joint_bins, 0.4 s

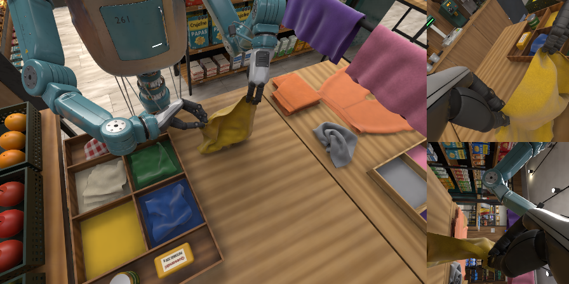R joints 63 12 -51 57 124 -67 -133, 561 61 934, 34 78 -52, -69 59 42, 0, tips 12 42 123, 17 52 124, 3 52 124. L joints 45 20 -8 107 36 -98 -5, 562 220 967, 6 -3 -100, -89 44 -7, 0, tips 14 -40 125, 21 -47 125, 4 -50 125. Torso joints 276. Base. Camera 884 -71 1379, -47 26 -85, 42 91 4

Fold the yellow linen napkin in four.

120 130 126 141 124 136 131 0 128 128 128 128 128 128 128 128 128 122 133 131 133 135 124 123 0 128 128 128 128 128 128 128 128 128 128 128 128 128
